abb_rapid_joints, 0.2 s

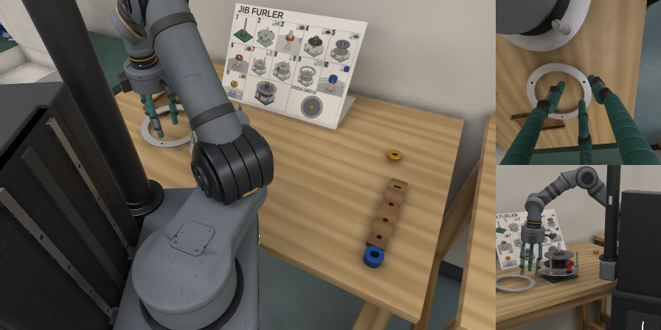R joints -66 -56 37 89 -15 56 -72, -109 516 79, -5 9 -99, 0 -100 -9, 56. Torso joints 697. Base. Camera 174 -219 631, -5 71 -70, 100 1 -6
MoveAbsJ [-66.1,-56.2,36.9,89.5,-15.4,55.7,-72.1], vmax, fine, tool0;
g_MoveTo 55.8;
Set_torso [696.8];
Set_base [0.0,0.0,0.0];

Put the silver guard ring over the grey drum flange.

MoveAbsJ [-65.8,-56.6,38.7,89.7,-14.7,53.4,-71.2], vmax, fine, tool0;
Set_base [-0.1,0.1,0.0];
